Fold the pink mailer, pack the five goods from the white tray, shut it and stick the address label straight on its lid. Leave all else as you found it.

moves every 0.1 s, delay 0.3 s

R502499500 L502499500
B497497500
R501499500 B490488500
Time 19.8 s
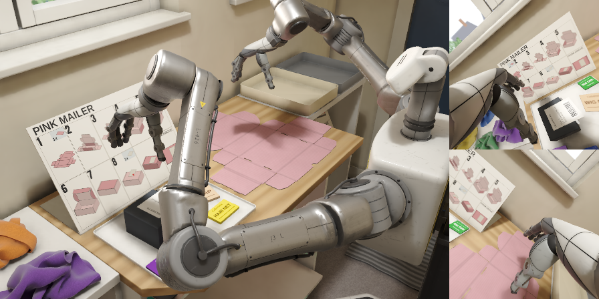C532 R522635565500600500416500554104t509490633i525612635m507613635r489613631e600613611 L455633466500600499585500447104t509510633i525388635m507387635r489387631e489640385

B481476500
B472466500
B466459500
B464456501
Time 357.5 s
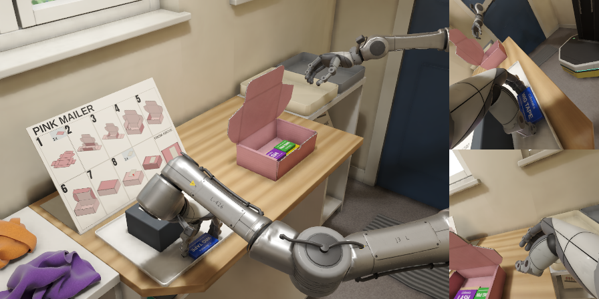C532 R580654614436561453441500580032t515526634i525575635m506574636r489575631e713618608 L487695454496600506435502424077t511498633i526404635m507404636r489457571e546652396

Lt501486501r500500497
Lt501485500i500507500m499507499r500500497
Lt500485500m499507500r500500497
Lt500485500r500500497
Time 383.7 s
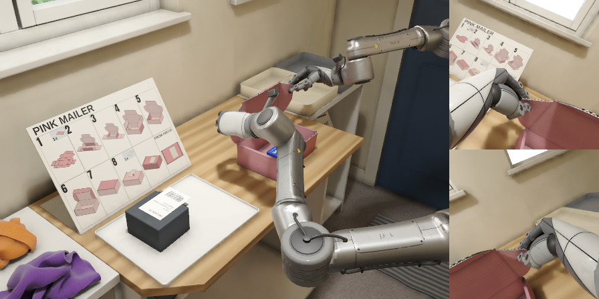C532 R558655598416553487482496598000t517543634i525556634m503559635r490544569e685614604 L509656539501554584600503497000t517457634i524444634m505440636r489457569e544664413

R503500492500514500500t503535481i500482491r500500497 L511500499501483499500t504464481r500499497
R502500492499512500500t503535481r500501497 L510500499500486499500t503464481r500499497
R501500492499509500500t503535481r500501497 L509499500500490499500t503465481r500499497
R500499492500506500500t503535481i496485493 L509499501500493500500t503465481
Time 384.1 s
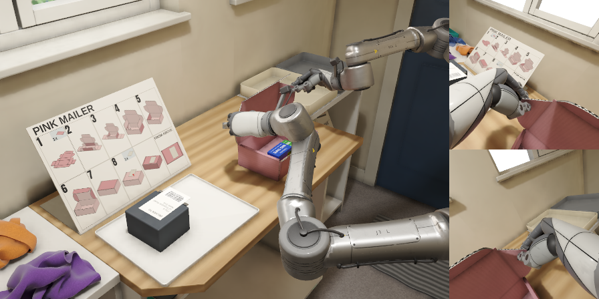C532 R559655596415552505503496600000t517544633i520556635m505559635r490544565e676612601 L512656538480553583598503521000t517456634i524444634m506440636r489457565e544666422

R499499492500504500500t502535481r499501498 L509499501500495500500t503465481r500499498
R499499493500503500500t502535481 L508500502500496499500t502466482r500498499
R499499493500502500500t502535481r500502499 L507500503500497499500t502466481i497518491
R499500494500501500500t502535481 L506500503500498500500t502466482
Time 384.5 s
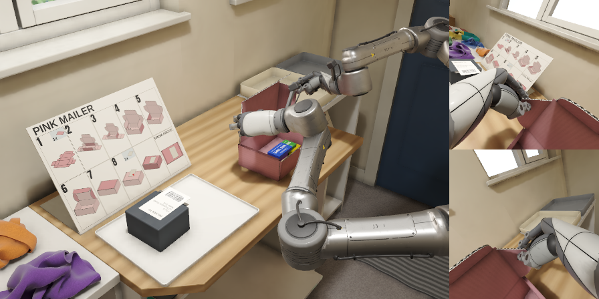C532 R560656594416552514515497599000t518544633i528555635m505559635r490545561e670611599 L515656538469553579594502535000t518456633i524443634m506440635r489455561e545666427

R499500495500501500500t502535481i492484492 L504500502501498500500t502465482i496517492
Rt502535481 L503499501t502465481i494515493m499517490
R499499497t502535481 Lt502465481
Rt502535481 Lt502465481i494516492
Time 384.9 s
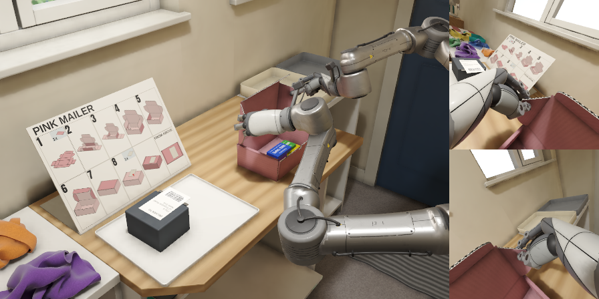C532 R559656592416552518519497598000t518544633i529555635m505558634r489547560e668611598 L517656538465552578592502540000t517456634i528444634m506442635r489453560e545667430

Rt502535481 Lt502465481
Rt502535481i491483491 Lt502465481
R500499495t501528486i492487493m501487492 L505499501t501472487i493510496m496513493
R499500492t500523490i494489495m501489494 L508499502t500477490i493508497m496511495
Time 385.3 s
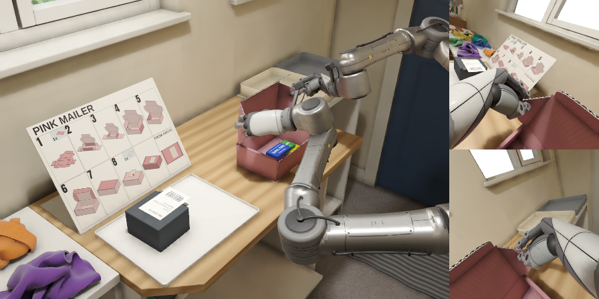C532 R559656592416552518519497598000t518544633i530555635m505558634r489547560e668611598 L517656538465552578591502541000t518456634i529444634m509443634r489453560e545667431

R498500491t499518492i496490496m500492496 L509499503t500481492i495507497m498509495
R497500490t498515494i497491496m499494497 L510500504t499484494i498507497m501508496
R496500490t498513495i497492497m500495498 L510500505t499486495i499506497m501507496
R495500490t498512496i498492497m500496498 L509499506t498488496i499506498m500505498e500497506
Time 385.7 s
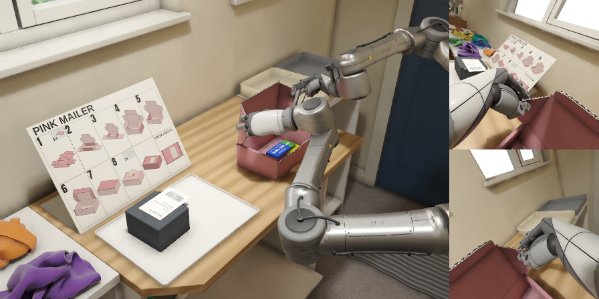C532 R559656590416552518519497598000t518544633i526557635m507558634r489547560e666611597 L519656539465552578591502540000t518456634i525442635m505442635r489453560e546667432

R495501490t497511496i499493497m500497499 L508499506t498489496i499506498m500504498
R495501491t497511496m500498499 L507499506t498489496i499506498m500503499
R494501492t497510496m500499500 L506499507t498489496i499506498m500502499
R494500494499499500500t497510496 L506499508t498489496
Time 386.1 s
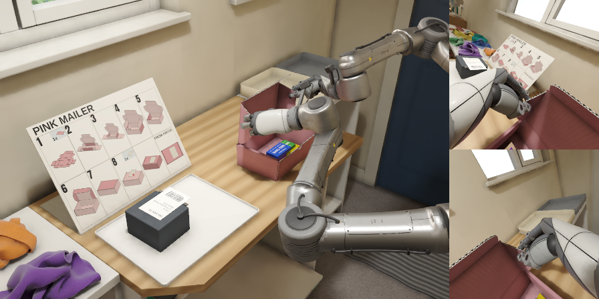C532 R558656587416551518519497598000t517543634i525559635m507557634r489547560e664611596 L522656541464552578591502541000t517457634i525441635m507443634r489453560e546667434

R495500495t497510496m500500501 L506499507t498489496
R496500495t497511496 L505499505t498490496
R497501495t497511496i499492498 L504499504t498490497
Rt497511497 Lt498490497
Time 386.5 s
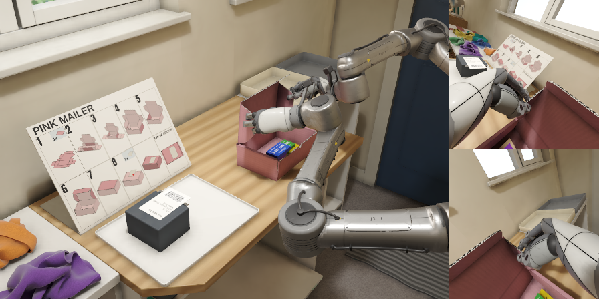C532 R556656585416551518520498598000t517542634i525560635m507557634r489547560e661611595 L523656543464552578591502541001t517458634i525439636m507442634r489453560e546667437

Rt497510496 Lt498490497
Rt497510496i498491497m500499499 Lt498490496
Rt497510496 Lt498491496m499503499
R499501496501498500500t497509497m500500499 L505501502500503501500t497492497i499507498m500502499
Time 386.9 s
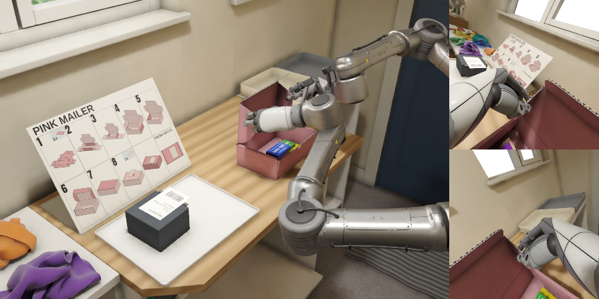C532 R556656584416551519520498598001t517542634i526561636m507558635r489547560e661611595 L524656543464552577591502542001t517458634i525438636m507442635r489453560e546667437

R500503495502498502500t496508498i499492498m500501500 L506502501501503502500t497493498m500501500
R502505494504498504500t498507498i499493498m500499499 L508504499503502504500t497494498i499507498
R504506494505498505500t498506498 L508506498505502506500t497494498m500501500
R505507492506498506500t498506498r500499501 L509507496505502507500t497494498i499507498
R505509492506499507500t498506498e493505499 L509508496506502507500t497494498
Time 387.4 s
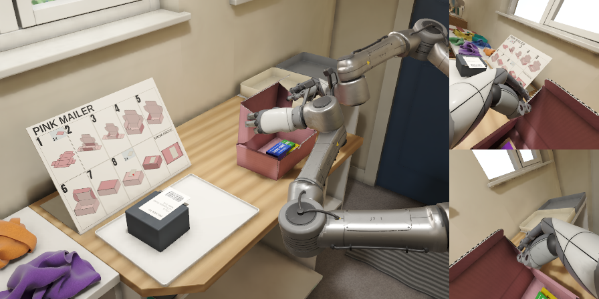C532 R557656583414548520520495598002t517541634i526561636m507558634r489547560e660612595 L525657542462549579591504541002t517458634i526438636m507441635r489453560e547669436

R506510492507499508500t498506498m500500501 L509510496507502508500t497494498m499500500r500501501
R506511491507498508500t498506498i499494498r500500501 L508510496507502509500t497494498e507527492
R505512491506498507500t498506498 L508511497505502508500t497495498e509531495
R504511492505499505500t498506498e489506496 L508510498504502506500t498495499m500503499e509527496
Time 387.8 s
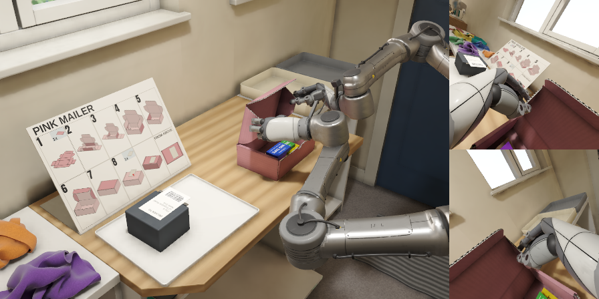C532 R559659581410536524521489597002t517541634i526561636m507557634r489546561e658614594 L528659540458537583590510542002t517458634i526438636m507442635r489454561e548675432

R504511493504499503500t498506498e489501494 L508510498503502504500t498495499r500500501
R504512494503499503500t498505498e489501494 L507511497503501504500t498494498m500501499e509521495
R503510495502499502500t498505498r500499501 L506510498502501503500t498494498
Rt499505498 Lt498494498
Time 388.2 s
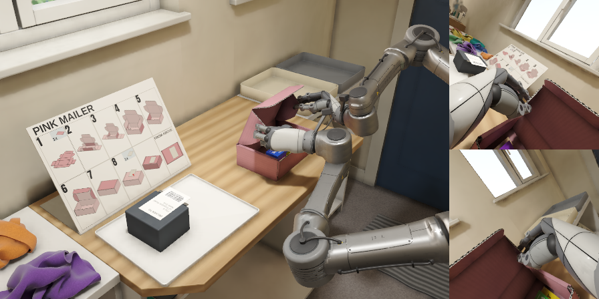C532 R562662579407526526522484596002t517541634i526562636m507558635r489546562e655616593 L531663538455527585589515542003t517459635i526438636m506442635r489454562e551685430

Rt499506498 Lt498494498
Rt499506499 Lt498494498
Rt499506499 Lt498494498
R500504498501499500500t499506498e497500498 L502504502500502501500t498494498e503507499
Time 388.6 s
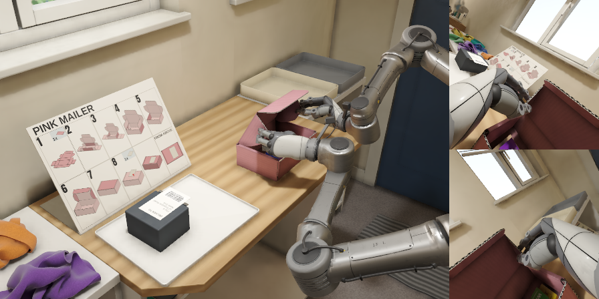C532 R563664578406523526523483596003t517541634i526562636m507558635r489545563e653616592 L532665537454524586589517543003t517459635i526438636m506442635r489454562e553690429

R502508496502499501500t498506498e493501495 L504508500501502502500t498494498
R503511495502499501500t498505498e491501494 L505512498501501502500t498494498e509518496
R504512495502499501500t499505498e490501494 L505512498501501502500t498494498
R504512495t499505498 L505512499t498494498e510518496
R503512495501499500500t499505498e491502494 L504512499500501501500t498495499m500501500
